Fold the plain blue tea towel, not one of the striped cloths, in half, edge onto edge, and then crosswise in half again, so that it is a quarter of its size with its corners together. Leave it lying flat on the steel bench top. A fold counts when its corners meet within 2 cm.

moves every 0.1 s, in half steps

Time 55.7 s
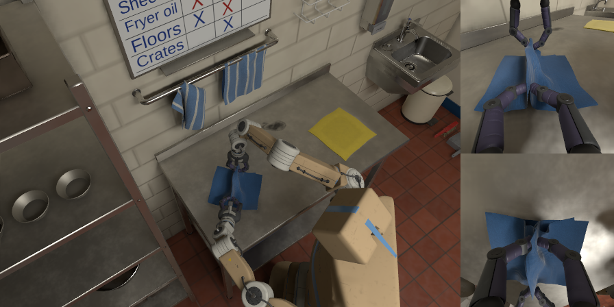C555 R494842461499600500598500480000t500488644i500505641e535757424 L489844426518543589598500480001t500495643i500477645e509806317

R507520496 L506520491
R507520496 L506520491
R507520496 L506518491
R508522494 L506518491
R508526497 L504518492
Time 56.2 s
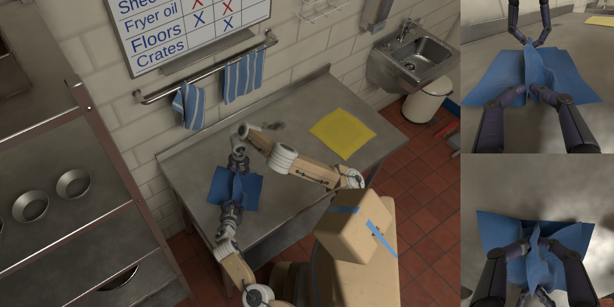C555 R495846460499600500598501480000t500489643i500505641e534759422 L490849424518542589598500480001t500495643i500477645e510810316

R504528499i500474485 L504516495
R503520501 L501516494
R504510499 L502514492
R504506499 Lt500479485
L502510492
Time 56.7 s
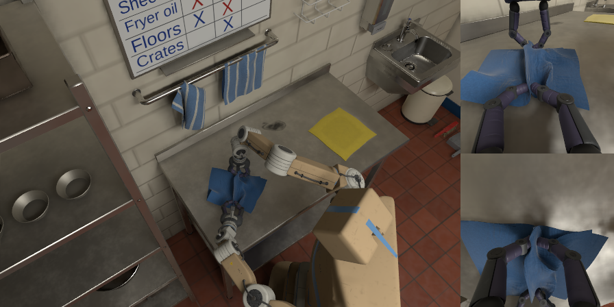C555 R495851460499600500598501480000t500488644i500505641e532761422 L491851425518542589598501480001t500496644i500478644e510811316

hold
hold
hold
R502504499 Le495496496
Le492492491
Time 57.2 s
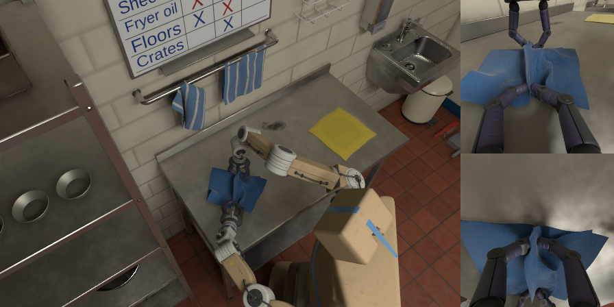C555 R495851460499600500598501480000t500488644i500505641e532761422 L491851425518542589598501480001t500496644i500478644e510811316

Le491490489
R503504501500500500500 L499506491
Rt500522489 Lt500480486i500533485e493490493
Rt500507499i500489498 Lt500496498i500519496
R502502499t500471509i500530512 L497506492t500540510i500483507
